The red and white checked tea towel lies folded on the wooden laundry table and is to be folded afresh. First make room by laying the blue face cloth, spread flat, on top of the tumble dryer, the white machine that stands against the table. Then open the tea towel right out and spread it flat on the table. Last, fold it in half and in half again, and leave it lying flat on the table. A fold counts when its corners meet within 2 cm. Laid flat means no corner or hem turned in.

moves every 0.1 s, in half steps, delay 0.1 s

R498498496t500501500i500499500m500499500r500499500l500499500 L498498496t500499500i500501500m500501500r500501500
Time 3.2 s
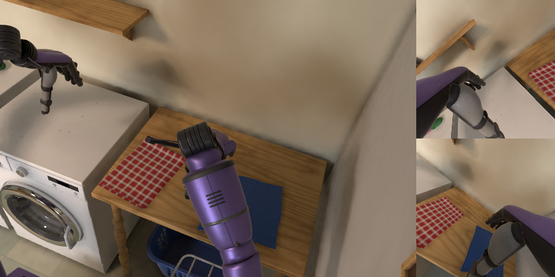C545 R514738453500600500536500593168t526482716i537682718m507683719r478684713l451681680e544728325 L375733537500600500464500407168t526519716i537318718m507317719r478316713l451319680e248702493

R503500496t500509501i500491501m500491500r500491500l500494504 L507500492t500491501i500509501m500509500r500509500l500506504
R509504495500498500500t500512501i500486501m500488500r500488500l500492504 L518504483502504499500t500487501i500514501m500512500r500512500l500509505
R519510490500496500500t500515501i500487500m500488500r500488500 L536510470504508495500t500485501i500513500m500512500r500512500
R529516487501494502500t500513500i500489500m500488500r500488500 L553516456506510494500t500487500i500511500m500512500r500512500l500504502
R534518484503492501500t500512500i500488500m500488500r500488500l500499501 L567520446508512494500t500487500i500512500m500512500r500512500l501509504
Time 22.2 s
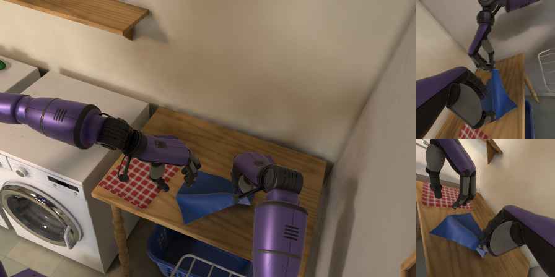C545 R553764453497599510476490596000t526568718i537594721m507592720r478588713l452592692e545734302 L495764457517598505406517471061t526462718i537376720m507375719r478375713l451370691e330698470

R520534482494500497500 L518536470502496492500e515530490
R513534482494500497500 L522536473503494489500e515536490
R510534481494502497500 L523536474505492488500e520546487
R508536480494502497500 L523542474505492488500
R510534481494500497500 L524538473505494488500e517572484
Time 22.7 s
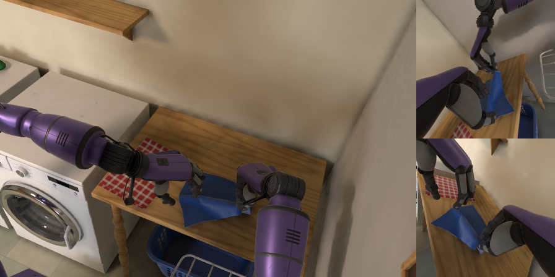C545 R558775448499600504476496597000t526568718i537594721m507592720r478588713l452592692e545735301 L502774450525596509410526465063t526463717i537373719m507373719r478372713l451368691e335704467

R509530484 L522534477504494491500e515584481
R505520488497500499500 L516526483504494491500e514566484
R503514489497500499500 L510518485e508540489
R501506493 L502508492
L499500498
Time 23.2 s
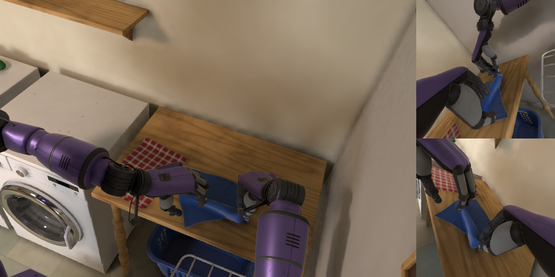C545 R560782445500600500476500597000t526568718i537593721m507592719r478588713l452592692e544735299 L507782446531594514414534462063t527463717i537373719m507373719r478372713l451368691e339718463

L496498497500500500500
hold
hold
hold
L499498498
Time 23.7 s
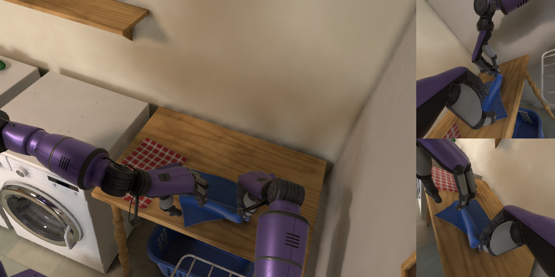C545 R560782445500600500476500597000t526568718i537593721m507592719r478588713l452592692e544735299 L507782446531594514414534462063t527463717i537373719m507373719r478372713l451368691e339718463

hold
hold
hold
L503502496
L508508498501500497500
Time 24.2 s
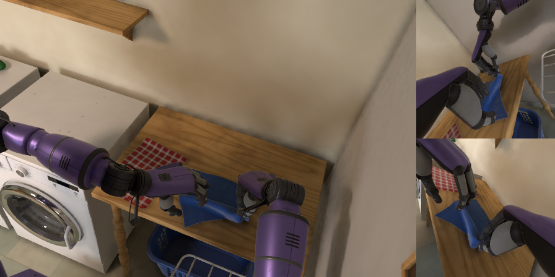C545 R560782445500600500476500597000t526568718i537593721m507592719r478588713l452592692e544735299 L507782446531594514414534462063t527463717i537373719m507373719r478372713l451368691e339718463

L517518498
L523524497503502496500
L527526495
L523524497502502495500e510548481
L517522498e505556484
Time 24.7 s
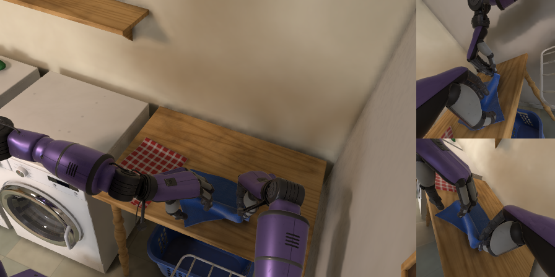C545 R560782445500600500476500597000t526568718i537593721m507592719r478588713l452592692e544735299 L514788446532594514414535464063t527463717i537373719m507373719r478372713l451368691e342722459

R499498498 L508522498502500495500e500554487
L504518498e500538491
L500514496
L498510496
L497506499
